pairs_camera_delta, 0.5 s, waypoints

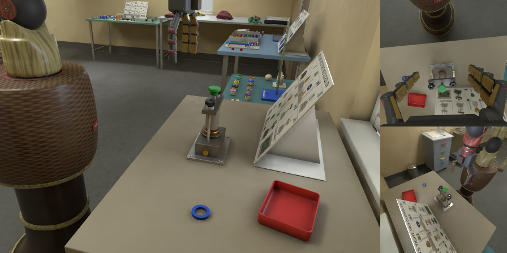R -24 -199 818, -4 89 45, 30 -41 86, 128. Base. Camera 1263, 3 -90 -44

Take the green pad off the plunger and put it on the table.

position x=+58 y=+19 z=-22 rotation rx=-1.9 ry=+48.8 rz=+24.1 grip=-65 | base forward=+1 left=-1 turn_left=+0.0
